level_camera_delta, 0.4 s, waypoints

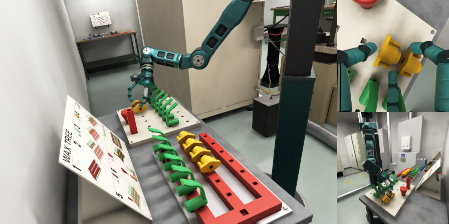R -205 436 1040, -43 89 -13, -35 -3 93, 63, tips 0 -39 153, 35 20 152, -35 20 153. Base. Camera 1369, -6 44 90, 99 13 0

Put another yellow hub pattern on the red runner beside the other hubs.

R498528500501500500501i501500500m500500500 B500500500
